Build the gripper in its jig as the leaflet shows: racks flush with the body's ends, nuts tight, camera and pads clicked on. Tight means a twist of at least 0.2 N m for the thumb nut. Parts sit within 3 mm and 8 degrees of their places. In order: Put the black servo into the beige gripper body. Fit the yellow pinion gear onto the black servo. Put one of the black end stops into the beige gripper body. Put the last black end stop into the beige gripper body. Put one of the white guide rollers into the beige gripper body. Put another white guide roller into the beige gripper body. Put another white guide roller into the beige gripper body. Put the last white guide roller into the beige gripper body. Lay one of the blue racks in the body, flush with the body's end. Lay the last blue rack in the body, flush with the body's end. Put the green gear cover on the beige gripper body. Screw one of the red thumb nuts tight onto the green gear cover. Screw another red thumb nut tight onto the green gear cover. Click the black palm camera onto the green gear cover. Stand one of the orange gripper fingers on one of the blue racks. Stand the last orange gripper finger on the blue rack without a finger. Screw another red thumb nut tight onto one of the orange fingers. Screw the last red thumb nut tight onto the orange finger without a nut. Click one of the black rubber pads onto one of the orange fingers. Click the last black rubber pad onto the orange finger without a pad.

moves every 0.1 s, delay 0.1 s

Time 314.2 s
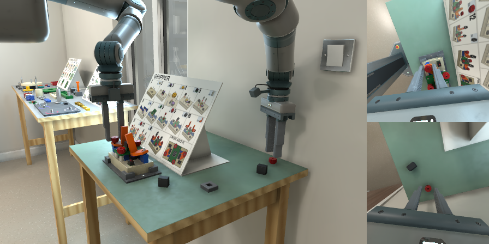C514 R572583467500600500480500598040e537471403 L445571470500600499580501560030e444470547

L499500501500429500500
L499500500501428500500e471538511
L499500500501428500500
L499499500501432500500
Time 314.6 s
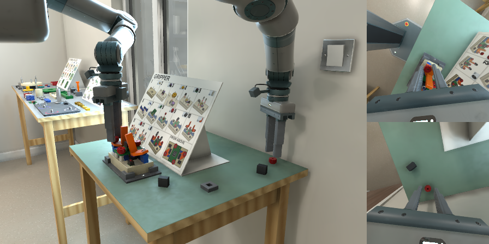C514 R572583467500600500480500598040e537471403 L445571470500600500511500599030e434483551

L499499500500451499500
L499499500500477499488
L499500500500513499500
L499500500500543500500
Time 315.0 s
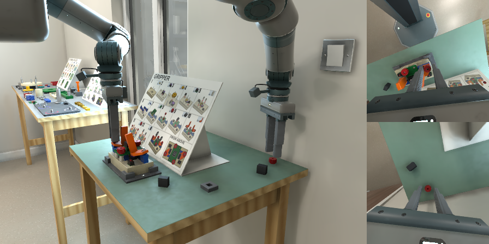C514 R572583467500600500480500598040e537471403 L445571470500600500462500592024e430489552

L499500500500562500500
L499500499500570500500
L499500499500571500500
L499500499500572500500
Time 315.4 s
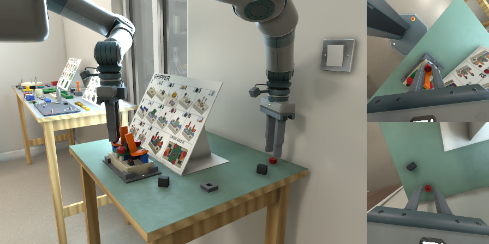C514 R572583467500600500480500598040e536471403 L445571470500600500528500596024e439477550

L499500500500572500500
L499500500500568500500e530457482
L498500500500549500500
hold
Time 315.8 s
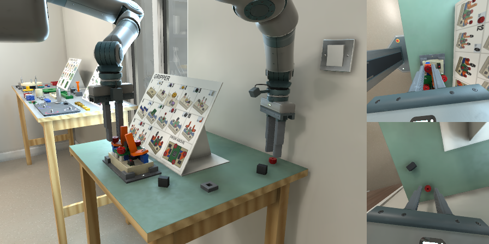C514 R572583467500600500480500598040e537471403 L445571470500600499589500546024e448464545

hold
hold
hold
hold
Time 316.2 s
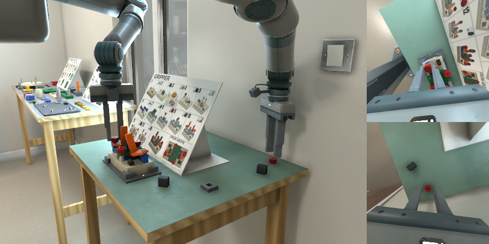C514 R572583467500600500480500598040e537471403 L445571470500600499594500533024e449463544

hold
L499499500500477500510
L499499500500454500506
L499500501500436500500
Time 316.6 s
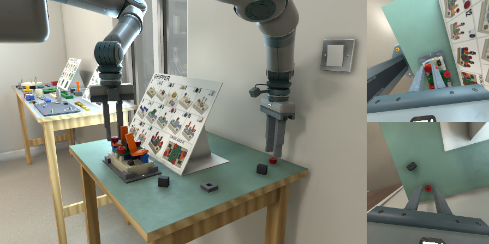C514 R572583467500600500480500598040e537471403 L445571470500600499586501552030e447466546

L499500501500430500500
L498500501500429500500
L499500500501428500500
L499500500501428500500
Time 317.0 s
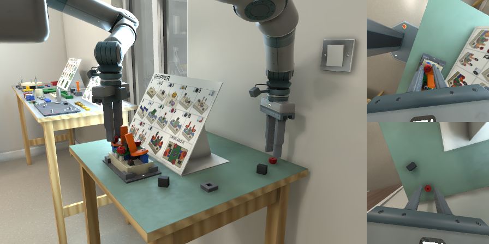C514 R572583467500600500480500598040e537471403 L445571470500600499521501598030e436480551

L499500500501432500500
L499499500500451499500
L499499500500477499488
L499499500500514499500
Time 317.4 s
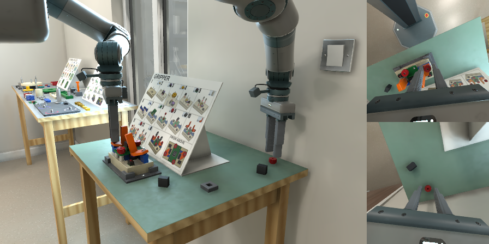C514 R572583467500600500480500598040e537471403 L445571470500600500461500592023e429490552

L499500500500543500500e519472499
L499500499500562500500
L499500499500569500500
L499500499500571500500
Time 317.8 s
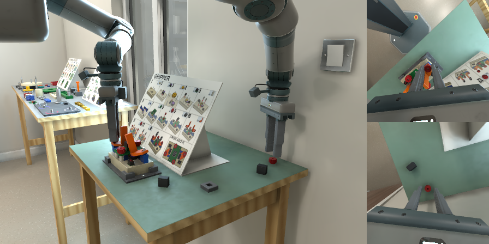C514 R572583467500600500480500598040e537471403 L445571470500600500518500598024e436481551

L499499500500572500500
L498499500500572500500
L498499500500568500500
L498499500500549500500
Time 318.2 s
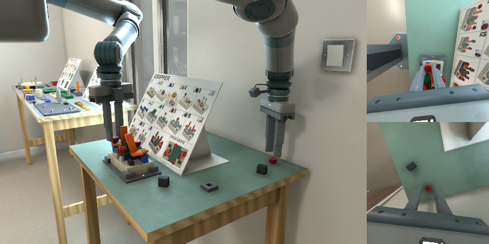C514 R572583467500600500480500598040e537471403 L445571470500600499584500554024e446467546

L499499500500523500510
L499499500500487500506
L499500500500457500500e483522512
L498500501500438500500
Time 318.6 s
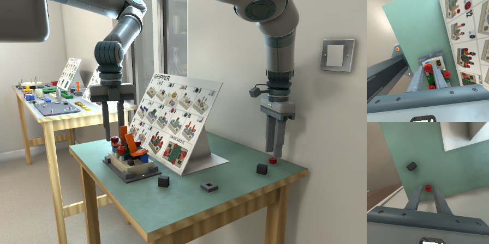C514 R572583467500600500480500598040e537471403 L445571470500600499585500552030e446467546

L498500501500431500500
L498500501500429500500
L499500500500428500500
L499500500501428500500
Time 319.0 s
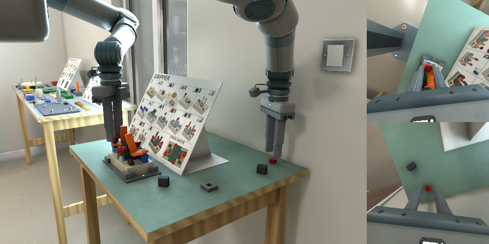C514 R572583467500600500480500598040e537471403 L445571470500600499522501598030e436480551

L499499500501432500500
L499499500501451499500
L499500500500477499488
L499500500500513499500
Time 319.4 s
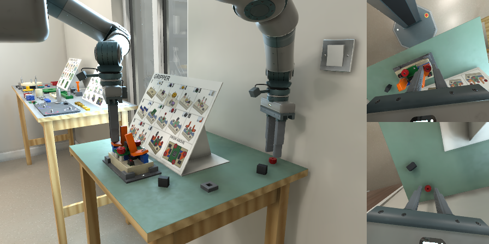C514 R572583467500600500480500598040e537471403 L445571470500600500461500592024e429490552

L499500500500543500500
L499500500500562500500
L499500499500570500500
L499500499500572500500e531457491
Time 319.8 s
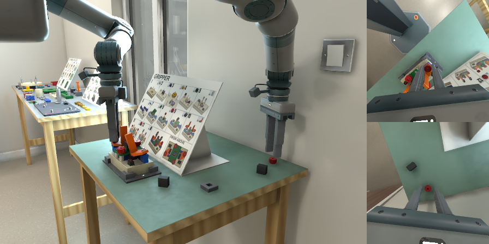C514 R572583467500600500480500598040e537471403 L445571470500600500518500598024e436481551

L499500499500572500500
L499500500500572500500
L498500500500568500500
L498499500500548500500
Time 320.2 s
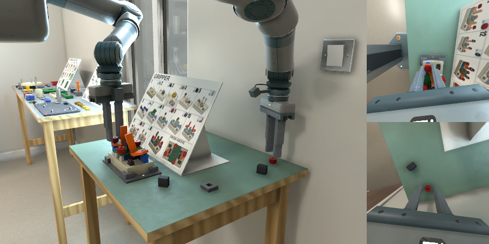C514 R572583467500600500480500598040e537471403 L445571470500600499584500554024e446467546

L498499500500523500510
L498499500500487500506
L499499501500457500500
L499500501500438500500
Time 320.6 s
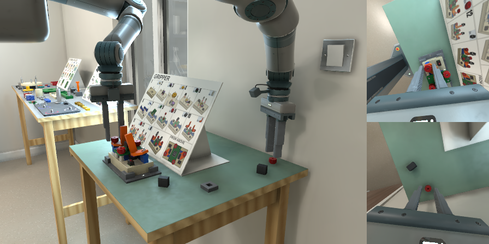C514 R572583467500600500480500598040e537471403 L445571470500600499586501552030e446467546

L498500501500430500500
L498500500501429500500e471539513
L499500500501428500500
L499500500501428500500
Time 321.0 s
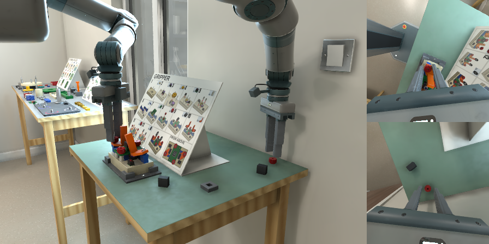C514 R572583467500600500480500598040e537471403 L445571470500600500522500598030e437480551

L499500500500432499500
L499500500500451499500
L499500500500477499488
L499499500500513500500
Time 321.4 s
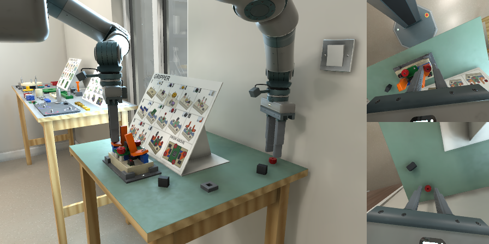C514 R572583467500600500480500598040e537471403 L445571470500600500461500592024e429490552

L499499500500543500500
L499499500500562500500
L499499499500570500500
L499499499500572500500e532456491
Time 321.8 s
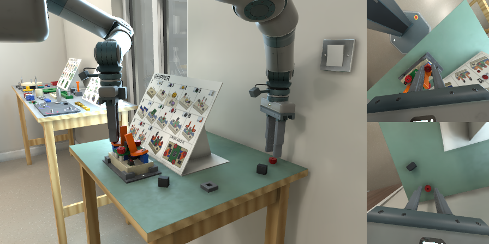C514 R572583467500600500480500598040e537471403 L445571470500600500518500598024e436481551

L499499500500572500500
L498499500500572500500
L498499500500568500500
L498499500500549500500
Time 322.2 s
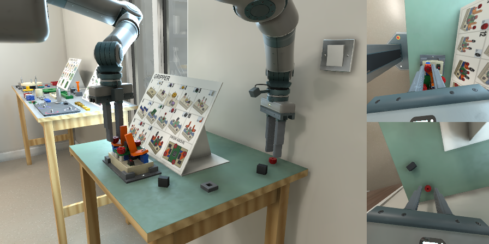C514 R572583467500600500480500598040e537471403 L445571470500600499584500554024e446467546

L499499500500523500510
L499499500500486500506
L498499500500457500500
L498499501500438500500
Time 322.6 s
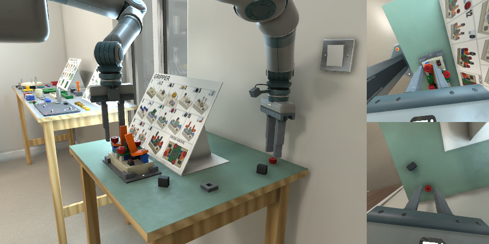C514 R572583467500600500480500598040e537471403 L445571470500600500585500552030e446467546

L498500501500431500500e470538517
L499500501500429500500
L499500500500428500500
L499500500500428500500
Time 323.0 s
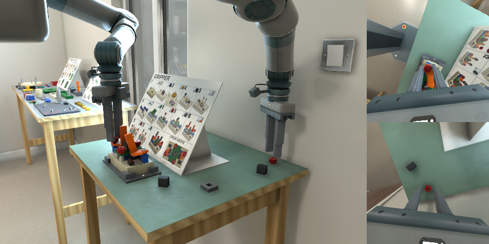C514 R572583467500600500480500598040e537471403 L445571470500600500522501598030e436480551

L499500500500432500500
L499500500501451499500
L498500500501477499482
L499499500500513499500
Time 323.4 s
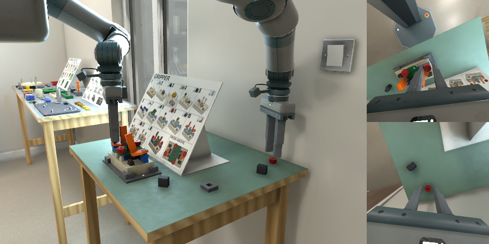C514 R572583467500600500480500598040e537471403 L445571470500600500462500592030e429491552

L499499500500543500500
L499499499500562500500
L499499499500569500500
L499499499500571500500e531456492
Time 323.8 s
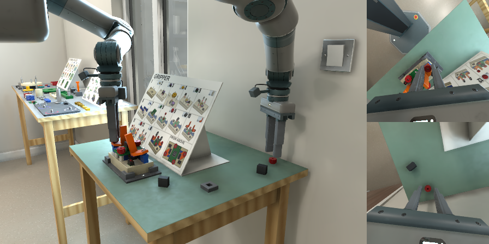C514 R572583467500600500480500598040e537471403 L445571470501600500518500598023e436482551

L498499500500572500500
L498499500500572500500
L498499500500568501500
L498499500500549501500
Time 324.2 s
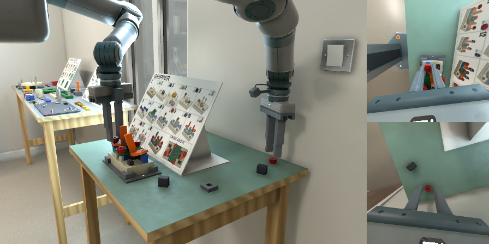C514 R572583467500600500480500598040e537471403 L445571470501600500584500555023e446468546

L498499500500527501500
hold
hold
hold
